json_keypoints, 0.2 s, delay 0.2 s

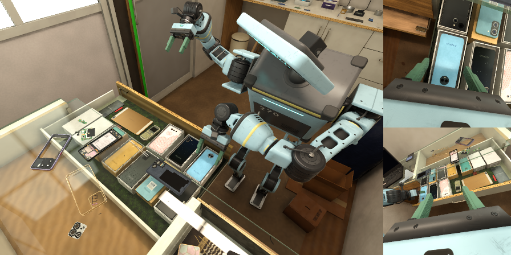R 243 -513 359, 82 14 -56, 4 -98 -19, 71. L 461 -157 88, 47 -1 -88, 0 -100 1, 84. Camera 903 74 793, -55 -40 -73, -61 79 3
{"right": {"points": [144.8, -530.6, 425.3, 241.3, -468.5, 367.5, 245.0, -558.2, 349.8]}, "left": {"points": [404.9, -156.4, 194.1, 461.1, -209.2, 88.5, 461.3, -105.0, 87.9]}}

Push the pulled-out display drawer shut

{"right": {"points": [177.4, -521.3, 351.6, 259.3, -486.7, 269.7, 263.3, -516.9, 266.6]}, "left": {"points": [399.9, -105.8, 231.0, 462.1, -171.3, 128.8, 462.4, -41.3, 128.2]}}
